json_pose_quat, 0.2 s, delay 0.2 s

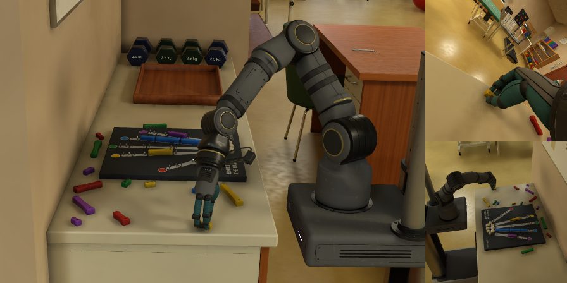R 399 198 14, 2 7 -100, 34 94 8, 9, tips 13 28 105, 18 49 105, 3 50 105. Base. Camera 466 1422 658, -6 -93 -35, -100 5 4
{"arm": {"position": [0.399, 0.198, 0.014], "rotation": [0.005, 0.172, 0.984, 0.037], "gripper": 0.009, "thumb": [0.013, 0.028, 0.105], "index": [0.018, 0.049, 0.105], "middle": [0.003, 0.050, 0.105]}, "base": [0.000, 0.000, 0.000]}

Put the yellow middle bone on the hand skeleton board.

{"arm": {"position": [0.400, 0.197, 0.025], "gripper": 0.000, "thumb": [0.014, 0.038, 0.101], "index": [0.017, 0.043, 0.104], "middle": [0.003, 0.047, 0.103]}}
